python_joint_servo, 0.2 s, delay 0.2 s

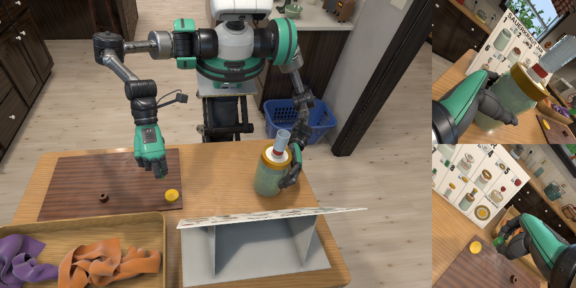R joints 123 62 -107 91 -93 61 -156, 605 -312 179, 1 0 -100, 99 12 1, 17, tips 15 29 124, 24 61 126, 6 61 125, -10 42 59, -21 40 54. L joints 23 29 -23 109 46 -29 71, 583 49 90, 28 -94 -20, -96 -28 -1, 93, tips 15 8 124, 20 -100 126, 4 -99 126, -13 -98 123, -28 -94 107. Torso joints 234. Base. Camera 1069 -250 760, -67 14 -73, 15 99 5
right.servo_j([2.154, 1.077, -1.866, 1.581, -1.616, 1.064, -2.721])
right.gripper.move(0.017)
right.move_thumb(0.015, 0.029, 0.124)
right.move_index(0.024, 0.061, 0.126)
right.move_middle(0.006, 0.061, 0.125)
right.move_ring(-0.010, 0.042, 0.059)
right.move_little(-0.021, 0.040, 0.054)
left.servo_j([0.408, 0.499, -0.397, 1.895, 0.805, -0.505, 1.240])
left.gripper.move(0.093)
left.move_thumb(0.015, 0.008, 0.124)
left.move_index(0.020, -0.100, 0.126)
left.move_middle(0.004, -0.099, 0.126)
left.move_ring(-0.013, -0.098, 0.123)
left.move_little(-0.028, -0.094, 0.107)
torso.move(0.234)
base.move(0.000, 0.000, 0.000)

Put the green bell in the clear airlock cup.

right.servo_j([2.221, 0.925, -1.785, 1.531, -1.484, 1.165, -2.791])
right.gripper.move(0.001)
right.move_thumb(0.017, 0.035, 0.123)
right.move_index(0.023, 0.056, 0.125)
right.move_middle(0.006, 0.059, 0.124)
right.move_little(-0.021, 0.040, 0.053)
left.servo_j([0.410, 0.497, -0.396, 1.896, 0.802, -0.513, 1.245])
left.gripper.move(0.078)
left.move_thumb(0.015, -0.019, 0.127)
left.move_index(0.020, -0.091, 0.128)
left.move_middle(0.003, -0.083, 0.125)
left.move_ring(-0.012, -0.094, 0.123)
left.move_little(-0.028, -0.094, 0.108)
